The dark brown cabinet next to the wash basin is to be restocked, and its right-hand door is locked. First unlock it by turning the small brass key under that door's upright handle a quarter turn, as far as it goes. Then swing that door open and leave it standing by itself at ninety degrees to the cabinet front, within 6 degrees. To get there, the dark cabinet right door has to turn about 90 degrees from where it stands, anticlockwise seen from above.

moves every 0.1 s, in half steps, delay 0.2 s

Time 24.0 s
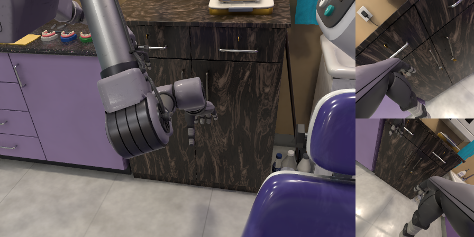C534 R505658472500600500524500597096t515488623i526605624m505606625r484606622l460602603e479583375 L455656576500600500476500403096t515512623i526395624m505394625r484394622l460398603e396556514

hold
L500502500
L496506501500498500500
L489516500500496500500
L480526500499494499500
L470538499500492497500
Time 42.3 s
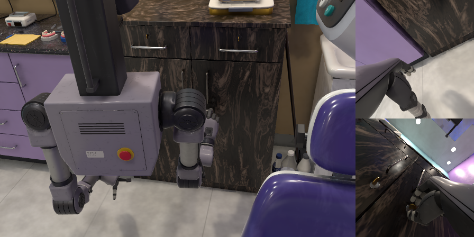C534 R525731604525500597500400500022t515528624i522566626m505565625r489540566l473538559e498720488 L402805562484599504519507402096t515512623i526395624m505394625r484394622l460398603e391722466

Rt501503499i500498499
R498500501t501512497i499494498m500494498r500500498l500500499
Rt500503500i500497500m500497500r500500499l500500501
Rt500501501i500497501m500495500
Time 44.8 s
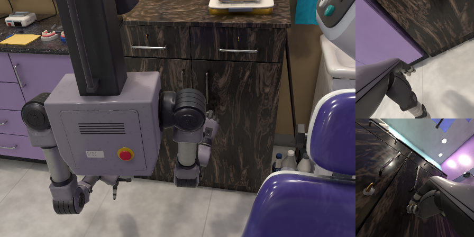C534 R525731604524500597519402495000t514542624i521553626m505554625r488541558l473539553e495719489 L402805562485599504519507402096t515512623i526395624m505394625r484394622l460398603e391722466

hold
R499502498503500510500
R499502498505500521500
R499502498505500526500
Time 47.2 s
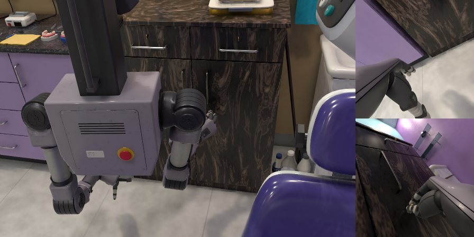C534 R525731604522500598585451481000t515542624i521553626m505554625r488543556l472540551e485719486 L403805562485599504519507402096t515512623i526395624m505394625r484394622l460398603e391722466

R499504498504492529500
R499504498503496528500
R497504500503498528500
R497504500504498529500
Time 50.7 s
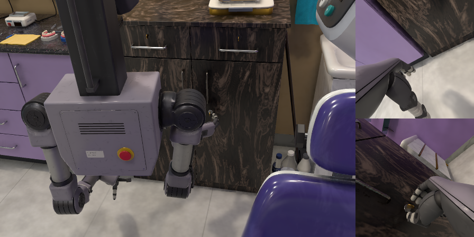C534 R524731600517500599598511483031t515524624i523570625m505570625r489540566l473537559e486721476 L402805562485599504519507402096t515512623i526395624m505394625r484394622l460398603e391722466

R494498482488494494500
R495498484484490492500
R494498485482490493500
R495498484482490493500
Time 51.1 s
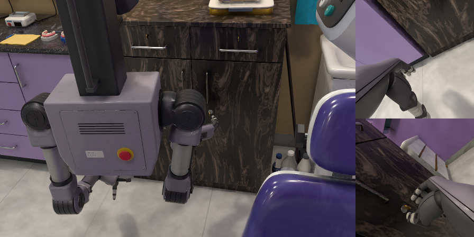C534 R522731596514506599599507485032t515524624i523570625m505570625r489540566l473537559e487721471 L402805562485599504519507402096t515512623i526395624m505394625r484394622l460398603e391722466

R495500486485492493500
R497500492491494494500
R499500498496498498500
hold
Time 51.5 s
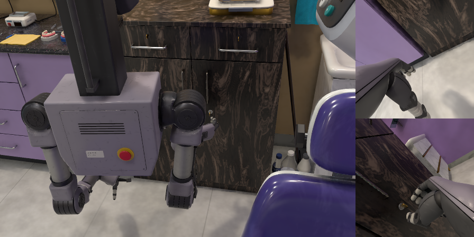C534 R521731593509517598600501491032t515524624i523570625m505570625r489540566l473537559e489722466 L402805562485599504519507402096t515512623i526395624m505394625r484394622l460398603e391722466

hold
R500500500
R500494500e500494500 L500494500e500494500
R500482500e500482500 L500482500e500482500
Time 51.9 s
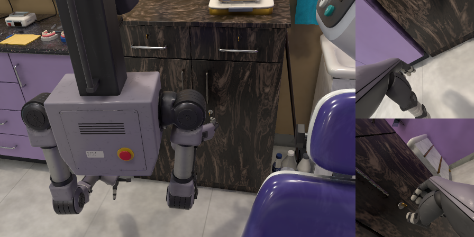C534 R521731593508518598600500491032t515524624i523570625m505570625r489540566l473537559e490722466 L402805562484599504519507402096t515512623i526395624m505394625r484394622l460398603e391722466

R500468500e500468500 L500470500e500468500
R500458500e502460499 L500458500e500460500
R500450500e502458499 L500450500e499456496
R500448500e502458499 L500448500e499456496
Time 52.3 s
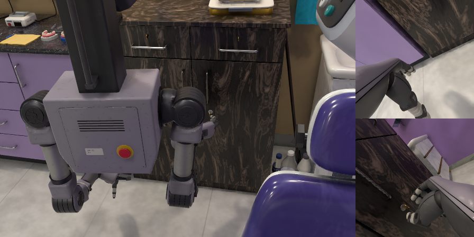C534 R521726593508518598600500491032t515524624i523570625m505570625r489540566l473537559e490716466 L402800562484599504519507402096t515512623i526395624m505394625r484394622l460398603e391716466

R500454500e500458500 L500454500e499458498
R500458500e500458500 L500458500e500458500
R500458500e500458500 L500460500e500458500
R500456500e502456499 L500456500e500456500
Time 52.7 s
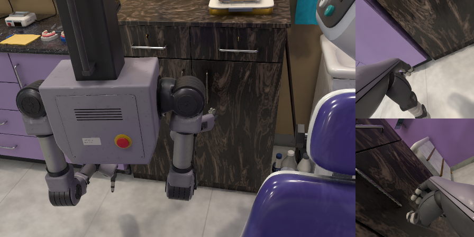C534 R521716593508518598600500491032t515524624i523570625m505570625r489540566l473537559e490707466 L402790562484599504519507402096t515512623i526395624m505394625r484394622l460398603e391707465

R500458500e500456500 L500458500e500456500
R500460500e500458500 L500458500e501458502
R500460500e500460500 L501460502e501460502
R500460500e500460500 L501460502e501460502
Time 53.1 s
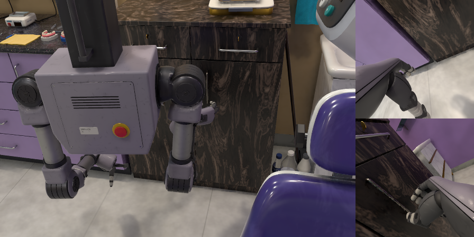C534 R521707593508518598600500491032t515524624i523570625m505570625r489540566l473537559e490698466 L402781562485599504519507402096t515512623i526395624m505394625r484394622l460398603e391698465

R500458500e500458500 L500458500e500458500
R500458500e500458500 L500458500e500458500
R500458500e502458499 L500458500e500458500
R500462500e500460500 L500462500e500460503
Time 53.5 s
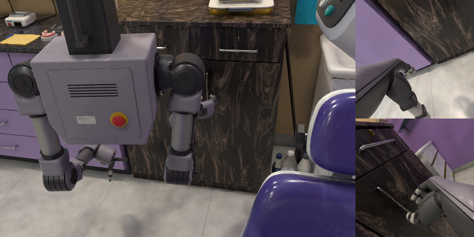C534 R521700593508518598600500491032t515524624i523570625m505570625r489540566l473537559e490691466 L402773562485599504519507402096t515512623i526395624m505394625r484394622l460398603e392691465

R500470500e500458500 L500470500e499460506
R500484500e500470500 L500484500e499472506
hold
hold
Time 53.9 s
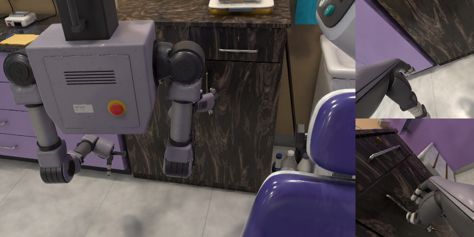C534 R521691593508518598600500491032t515524624i523570625m505570625r489540566l473537559e490681466 L402765562485599504519507402096t515512623i526395624m505394625r484394622l460398603e392681466

hold
R500498500
hold
hold
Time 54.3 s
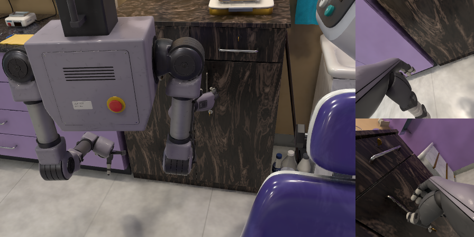C534 R521691593508518598600500491032t515524624i523570625m505570625r489540566l473537559e490681466 L402765562484599504519507402096t515512623i526395624m505394625r484394622l460398603e392681466

R497500500500498500500 B501502498
R494500499 B502503494
R493500500500496500500 B504505491
R491498502500496500500 B505506489
R491498502500494500500 B507507487
